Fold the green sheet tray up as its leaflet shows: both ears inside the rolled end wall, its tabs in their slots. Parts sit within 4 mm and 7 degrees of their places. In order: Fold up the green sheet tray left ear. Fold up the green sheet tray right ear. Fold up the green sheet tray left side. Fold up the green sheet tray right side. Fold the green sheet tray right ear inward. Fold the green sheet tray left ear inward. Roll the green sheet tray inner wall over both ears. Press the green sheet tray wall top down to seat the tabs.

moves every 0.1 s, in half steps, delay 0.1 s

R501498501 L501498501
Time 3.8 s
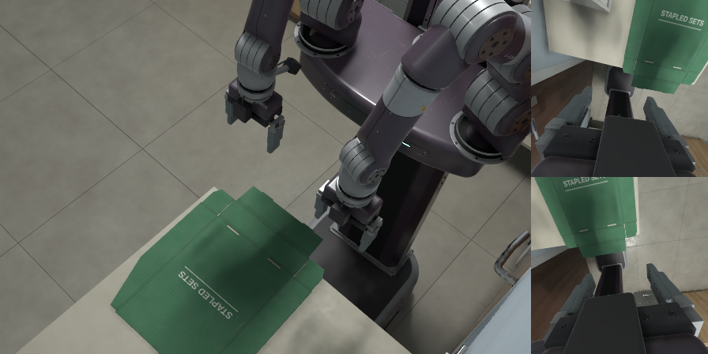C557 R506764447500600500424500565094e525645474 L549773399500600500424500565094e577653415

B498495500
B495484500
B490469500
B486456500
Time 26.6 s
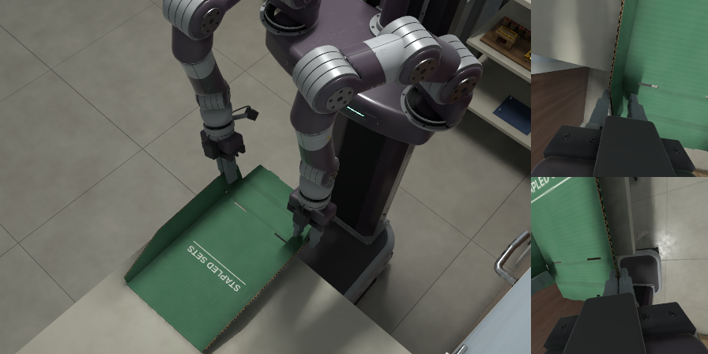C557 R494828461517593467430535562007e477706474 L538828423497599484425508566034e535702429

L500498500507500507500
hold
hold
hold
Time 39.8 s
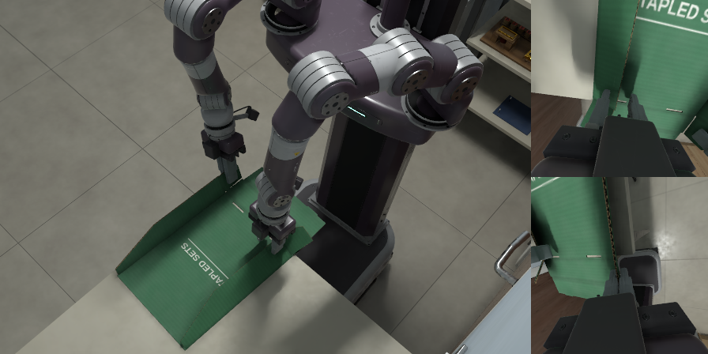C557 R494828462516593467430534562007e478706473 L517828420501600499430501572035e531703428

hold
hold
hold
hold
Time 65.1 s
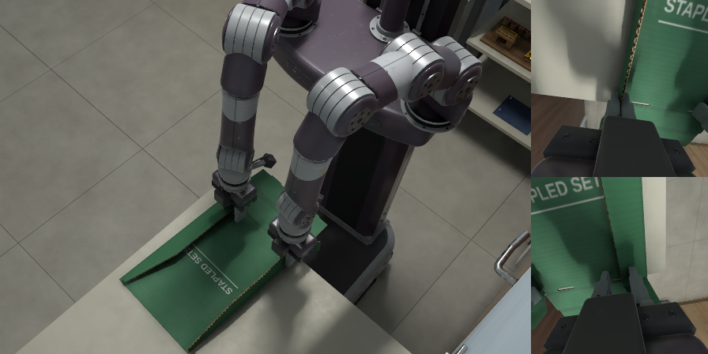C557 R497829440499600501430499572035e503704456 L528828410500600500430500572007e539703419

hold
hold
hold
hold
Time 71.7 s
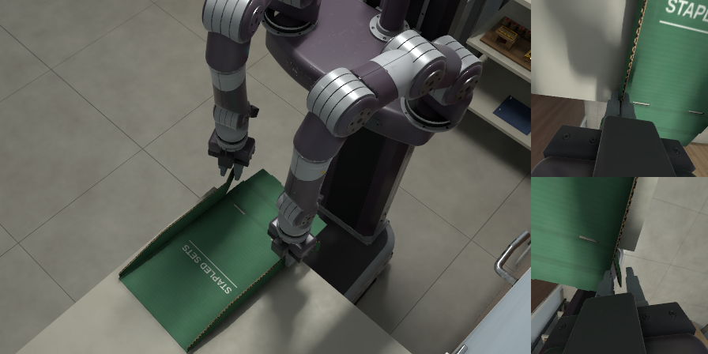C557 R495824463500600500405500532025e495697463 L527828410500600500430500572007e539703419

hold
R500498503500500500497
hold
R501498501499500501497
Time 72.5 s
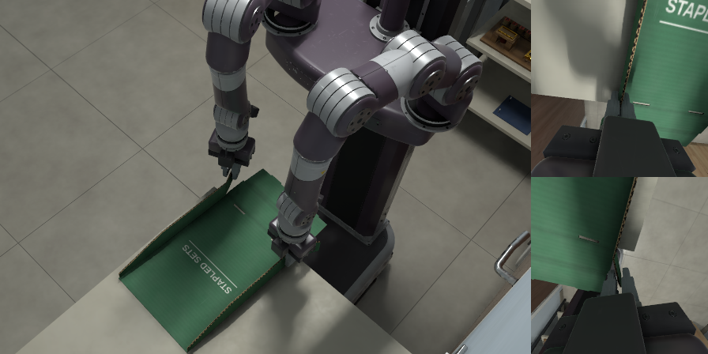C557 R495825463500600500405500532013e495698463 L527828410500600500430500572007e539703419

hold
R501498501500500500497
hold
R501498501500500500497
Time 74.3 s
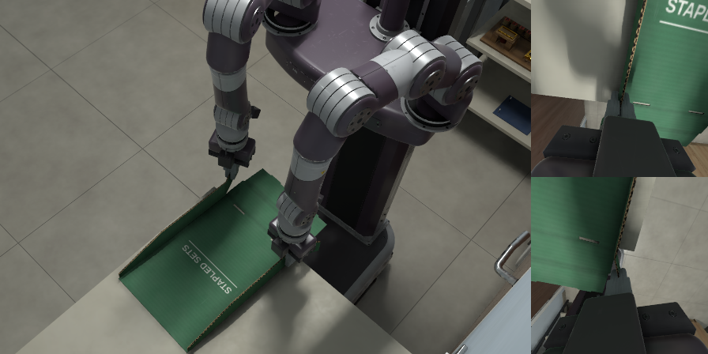C557 R495825463500600500407500538003e495698463 L527828410500600500430500572007e539703419

R511500497500530500500
R510500496500532500500
R510500496500532500500
R508500494500534500500
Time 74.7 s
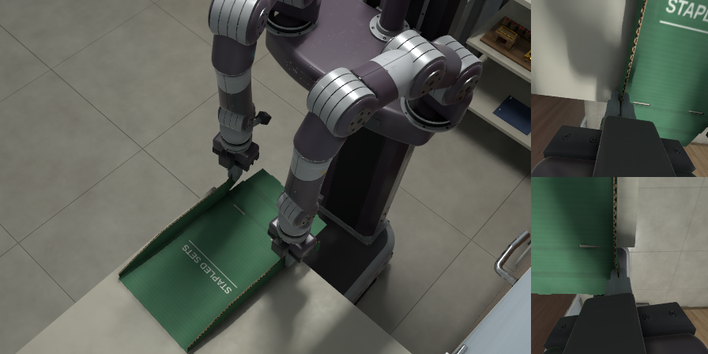C557 R497825462500600500418500558003e497698462 L527828410500600500430500572007e539703419

R508500494500534500500
R510500493500536500500
R509500492499536499500
R507500493497536500500
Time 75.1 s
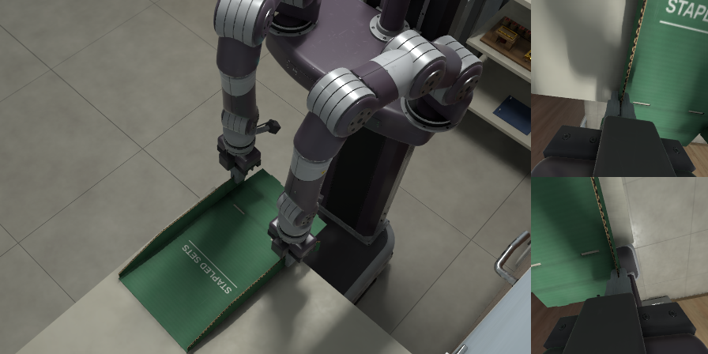C557 R499825460500600500438500578003e500698461 L527828410500600500430500572007e539703419

R507498493499536501500
R507500490500538500500
R506500489500538500500
R506500489500538500500
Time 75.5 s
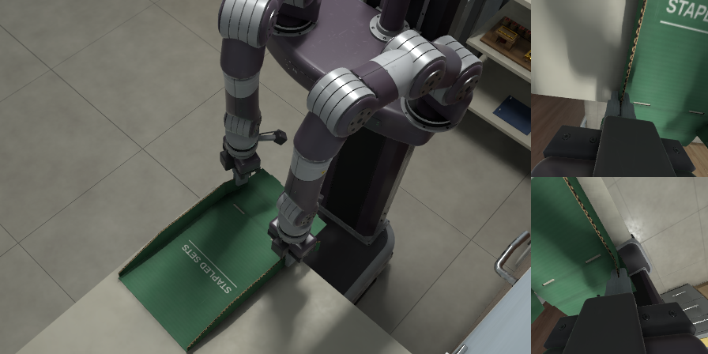C557 R501825458500600500461500592003e502698460 L527828410500600500430500572007e539703419

R504498490499538501500
R504498490499538501500
R503498489500540500500
R503498489500540500500e501500493 Le501502501
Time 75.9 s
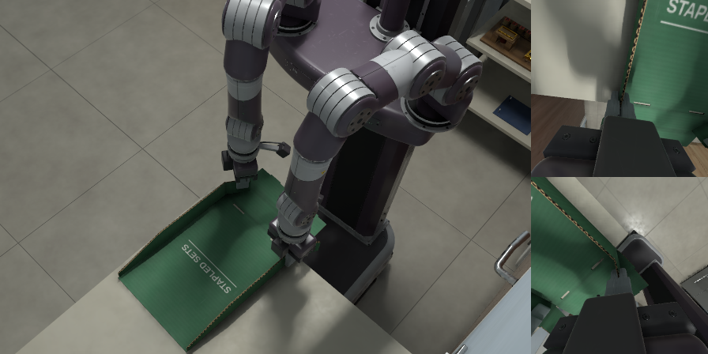C557 R501825455500600500484500599003e503698460 L527828410500600500430500572007e539703419

R501498490497538500500
R499500490497538500500
R497500489500540500500
R497498489500540500500
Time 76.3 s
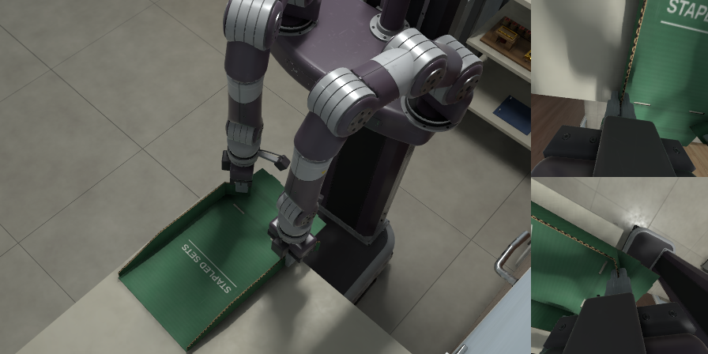C557 R501825452500600500516500599003e503698459 L527828410500600500430500572007e540703419

R499498490500540500500
R499498490499540501500
R497500492499538501500
R496500490500538500500e499504501
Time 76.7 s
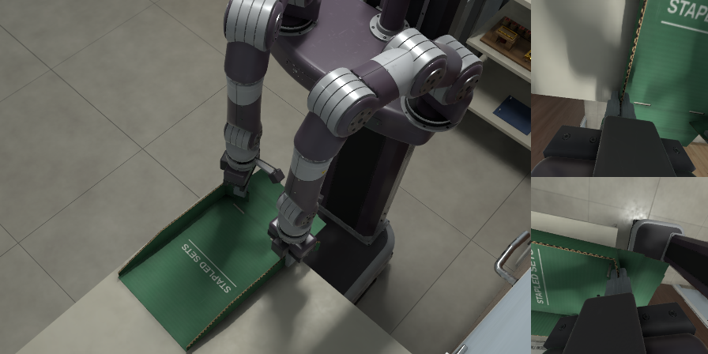C557 R500825450500600500544500590003e503698458 L527828410500600500430500572007e540703419

R494500492500538500500e499504504 Le496500496
R493500493500538500500
R492498491499538501500
R492500494499538501500e496502499
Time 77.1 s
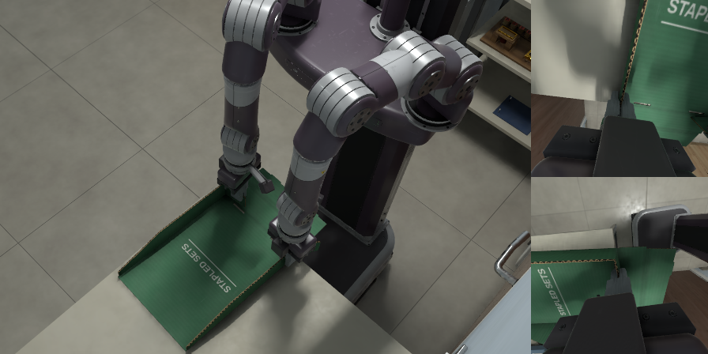C557 R499825448501600500564500577003e503698459 L527828410500600500430500572007e539702419

R492498494501536501500
R492498494501536501500
R492500494501536501500
R492500497499536501500
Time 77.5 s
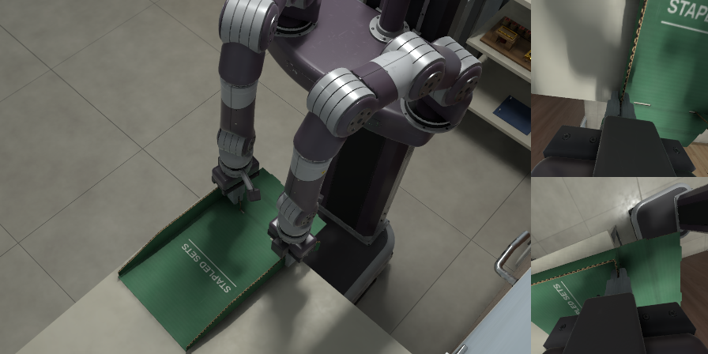C557 R497825446500600500582500557003e502698458 L527828410500600500430500572007e539703419

R490498499499534501500
R490498499500534500500
R490500499500534500500
R490500499500532500500
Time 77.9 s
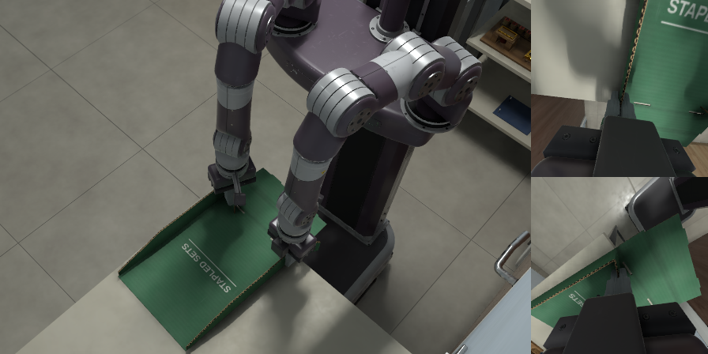C557 R495825445500600500595500532003e500699458 L527828410500600500430500572007e539703419

R490498499501530501500
R492498500501530501500
R492498500500528500500
R494498500500518500500
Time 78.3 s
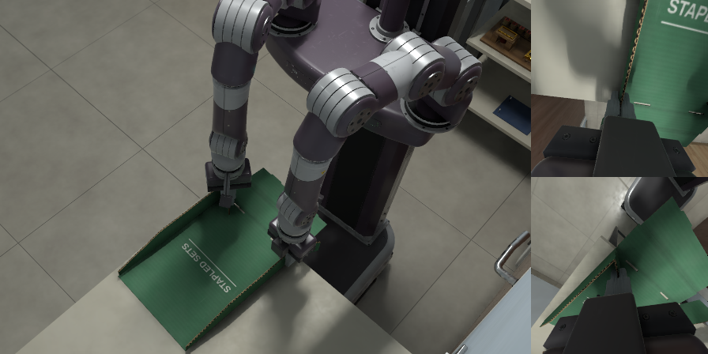C557 R493825445500600500599500513003e499699458 L527828410500600500431500572007e539703419

hold
R500498503
hold
hold
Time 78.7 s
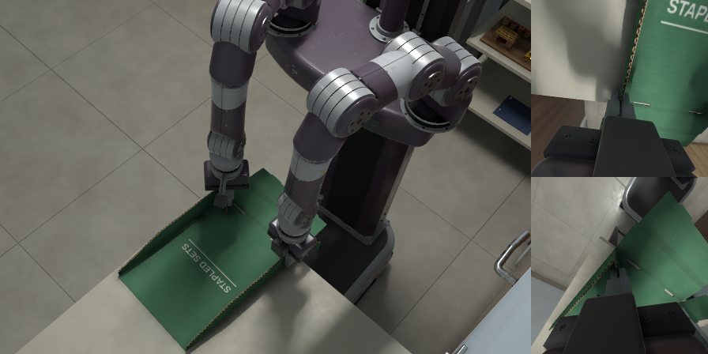C557 R493825444500600500600500508003e498699458 L527828410500600500430500572007e539703419

hold
R506500503500488500520
R511500506500476500500
R513500507500468500500
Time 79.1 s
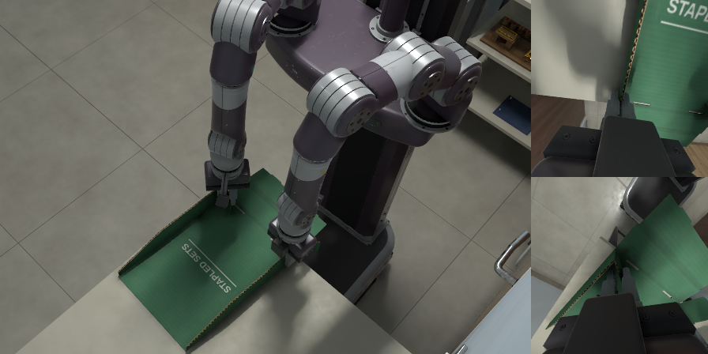C557 R493825445500600500599500513023e498699458 L527828410500600500430500572007e539703419

R513498504500464500500
R514498506500462500500
R513500507500462500500
R511500509500460500500
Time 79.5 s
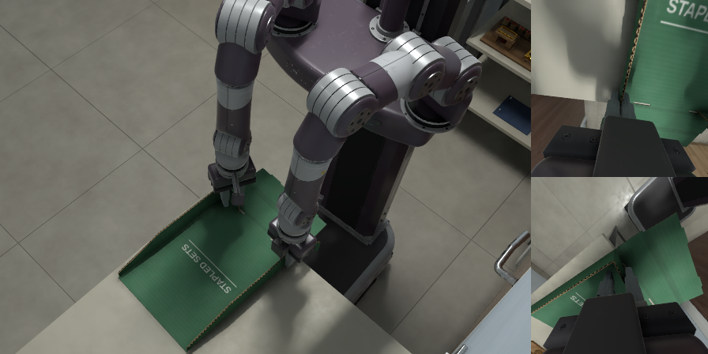C557 R496825446500600500592500538023e500699458 L527828410500600500430500572007e539703419

R511498509500460500500
R511496509500462500500
R510496507500464500500
R510498507500466500500
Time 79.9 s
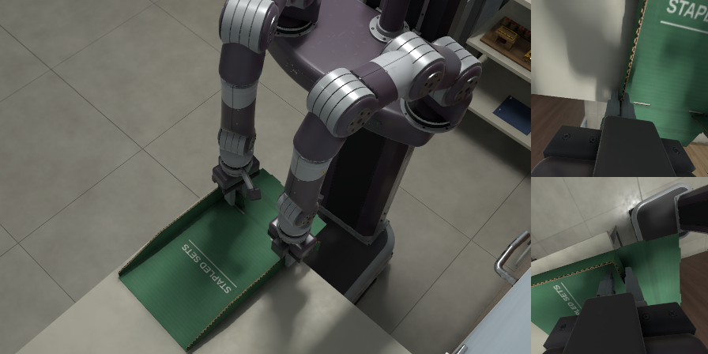C557 R498825447500600500578500562023e502698458 L527828410500600500430500572007e539703419

R508500509500470500500
R506498508500482500500
hold
R501498501500498500500
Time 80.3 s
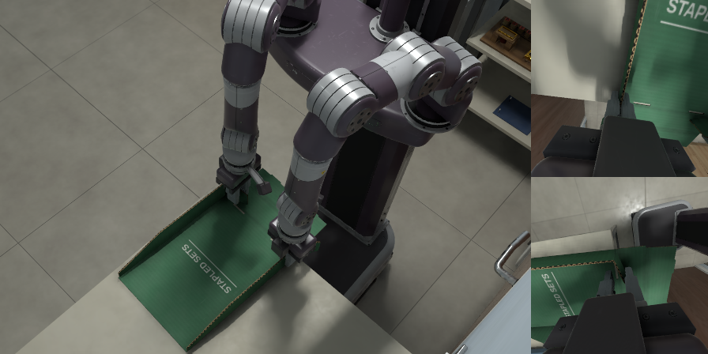C557 R499825448500600500566500575023e503698458 L527828410500600500430500572007e539703419

hold
hold
hold
R507500501500492500497
R514500500500482500500
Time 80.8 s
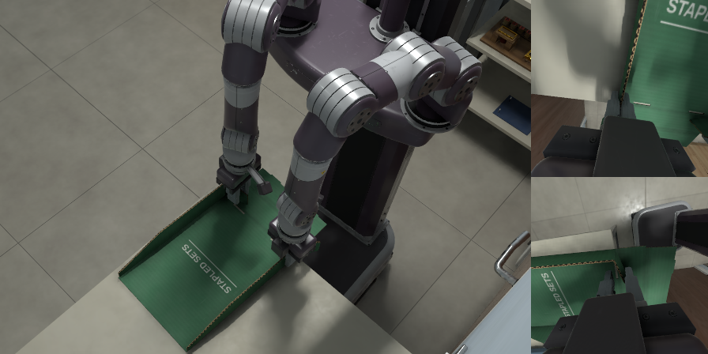C557 R499825448500600500565500576023e503698458 L527828410500600500430500572007e539703419

R511500500500486500497
R506500500500494500500
R501500501500498500497
hold
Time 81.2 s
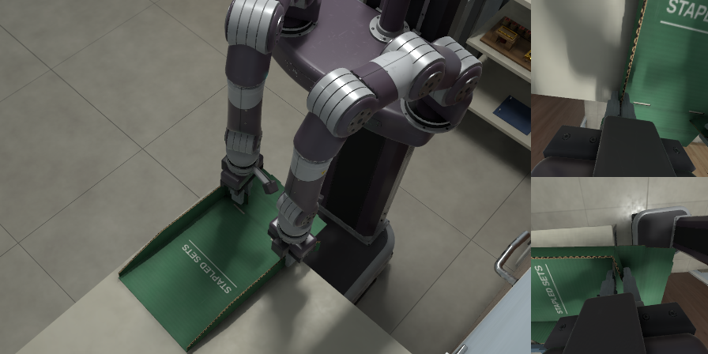C557 R501825448500600500559500581017e504698457 L527828410500600500430500572007e539703419

R500498503500500500497
hold
R501498501500500500497
hold
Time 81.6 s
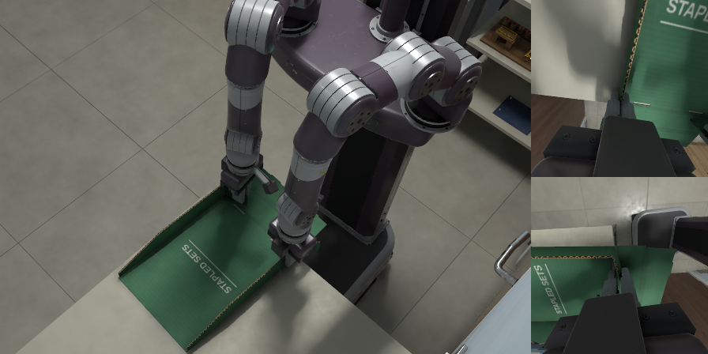C557 R501825448500600500558500581011e504698457 L527828410500600500430500572007e539703419

R501498501500502500497
R499498499500512500500
R496498496500522500500
R494498494500530500500
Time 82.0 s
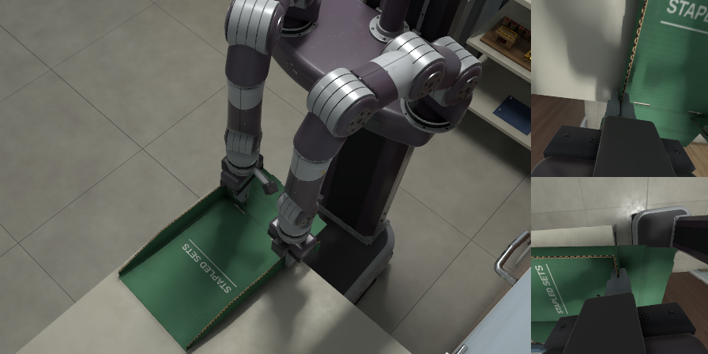C557 R501825447500600500563500578002e504698457 L527828410500600500430500572007e539703419

R493498496500532500500
R492498494499534501507
R489498494499536501500
R487496493500538500500
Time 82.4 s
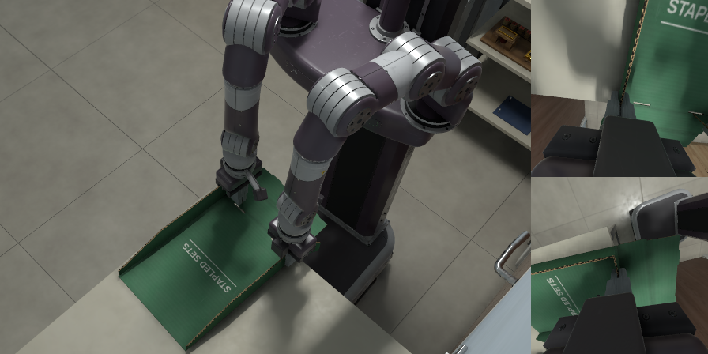C557 R499825446500600500577500564002e503699457 L527828410500600500431500572007e539703419

R489496494500538500500
R487498496500538500500
R487500496500540500500
R486500497501540501500
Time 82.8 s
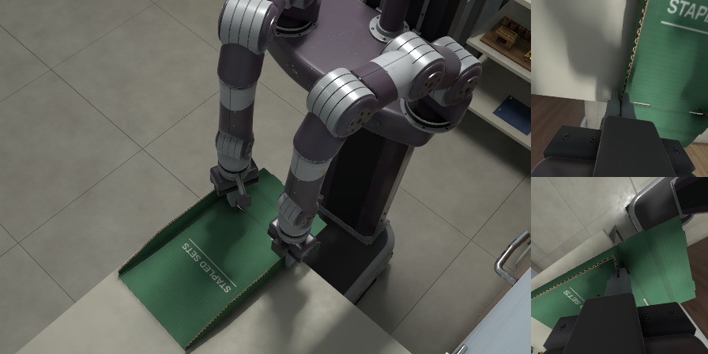C557 R496825444501600500593499537003e501699458 L527828410500600500431500572007e539703419

R484500499500540503500
R486500500499540501500
R486500500500538500500
R484500501500536500500
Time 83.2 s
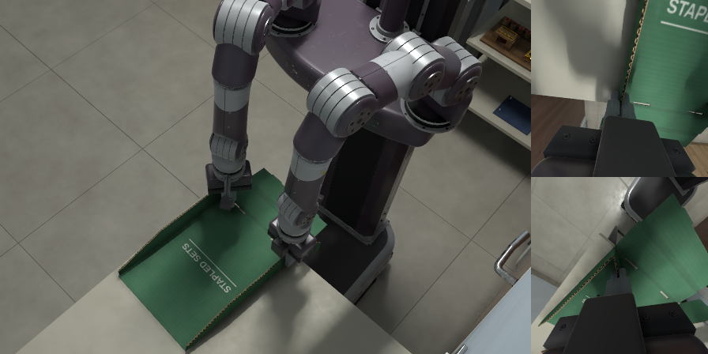C557 R493825443500600500599500512003e499699458 L527828410500600500431500572007e539703419

R486500503500536500500
R487500504499534501500
R487500504500532503500
R487500504501530501500
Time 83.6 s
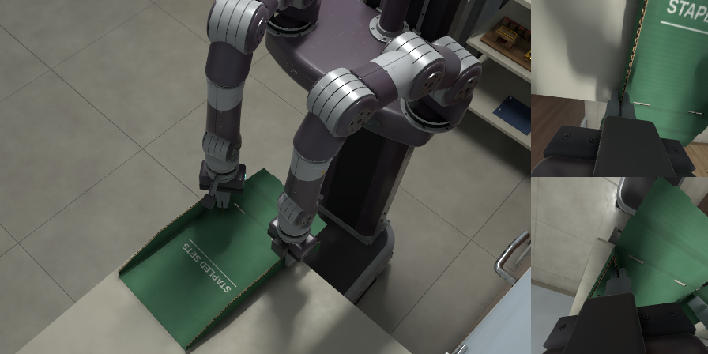C557 R490825443500600500599499483003e496700459 L527828410500600500431500572007e539703419

R490498504500526500500
R494498503500516500500
hold
R500498503
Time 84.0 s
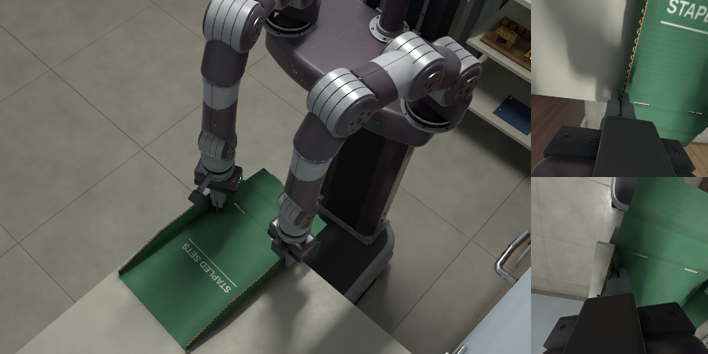C557 R488825444501600500595499468003e495700459 L527828410500600500431500572007e539703419

hold
R503498503
R506498500500490500500
R508498500499480501500
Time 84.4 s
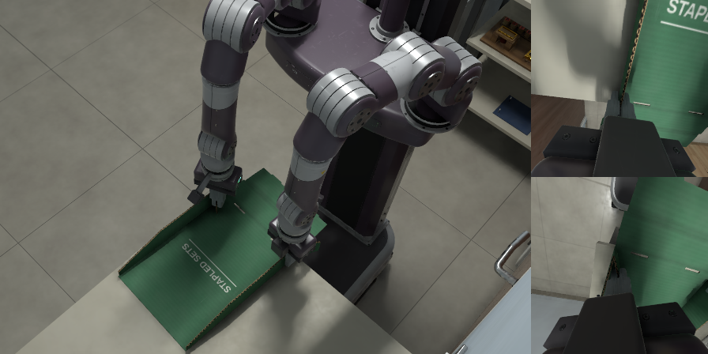C557 R488825444501600500595500468003e495700459 L527828410500600500431500572007e539703419

R511498500499472501500
R513498499500468500500
R516498499500466500500
R516500499500464500500
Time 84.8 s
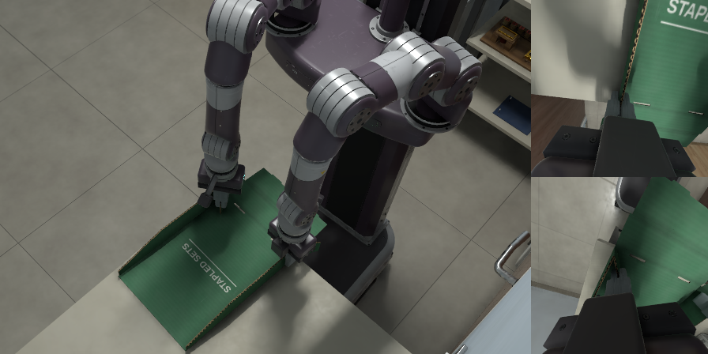C557 R491825443500600500599500489003e497699458 L527828410500600500431500572007e539703419

R516500501500462500500
R514498503500464500500
R511498503500478500500
R506498503500492500500
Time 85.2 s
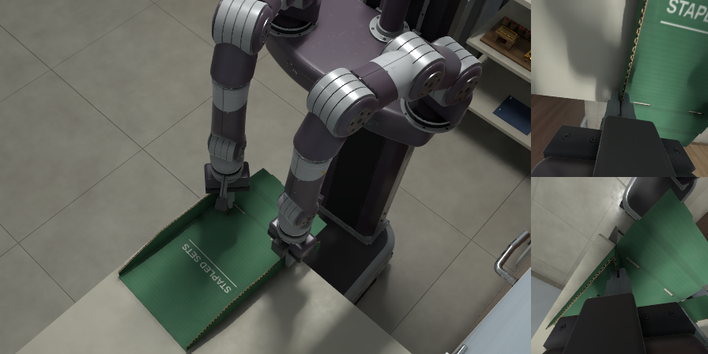C557 R493825443500600500599500515003e499699458 L527828410500600500431500572007e539703419

hold
hold
hold
hold
R506498503500484500524
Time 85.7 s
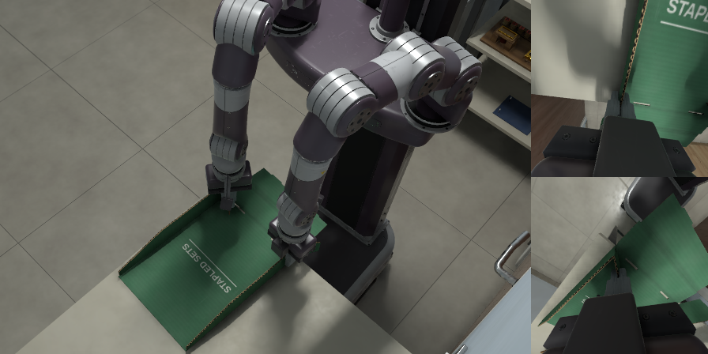C557 R494825443500600500599500516003e499699458 L527828410500600500431500572007e539703419

R513498504500470500500
R517498506500462500500
R516498507499462501500
R516498507500462500500
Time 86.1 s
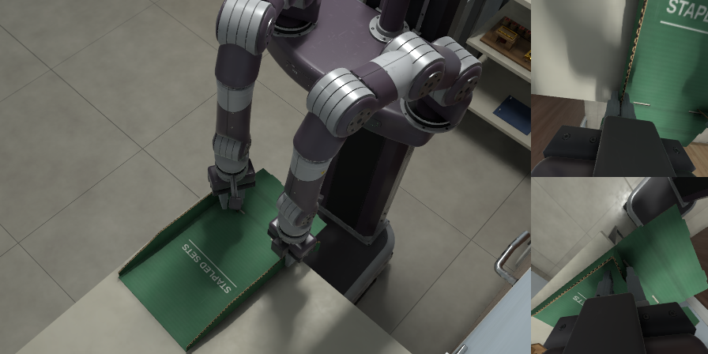C557 R496825444500600500593500536027e501699458 L527828410500600500430500572007e539703419

R514498509500462500500
R513498510500460500500
R513498510500462500500
R511498509500466500500
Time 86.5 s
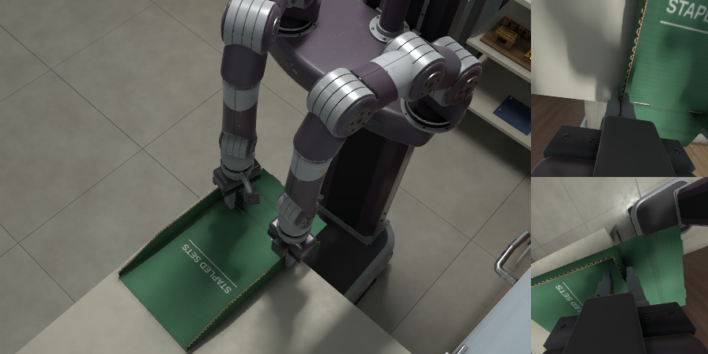C557 R498825445500600500581500558027e503699457 L527828410500600500430500572007e539703419

R508498509500472500500
R506498506500484500500
R503498503500494500500
hold
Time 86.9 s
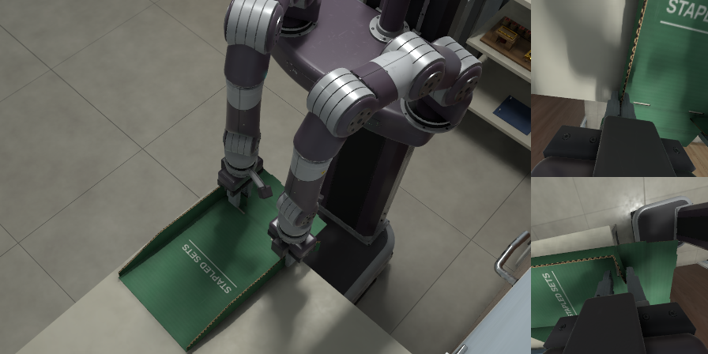C557 R500825446500600500568500573027e504698457 L527828410500600500430500572007e539703419

hold
R500486503500492500506 L501498501500500500525
R497474503500482500500
R496466501500476500500
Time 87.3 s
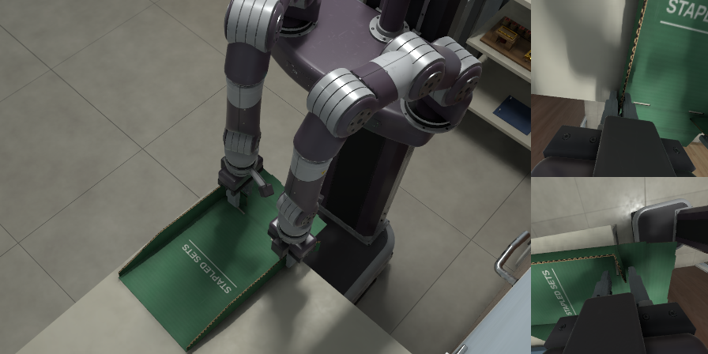C557 R500822447500600500563500577033e504696458 L527828410500600500430500572032e539703419

R496468501500476500500
R496478504500474500500 L501496504500504500500
R494486503500474500500 L503492506500508500500
R493494504500472500500 L507488507500512500500
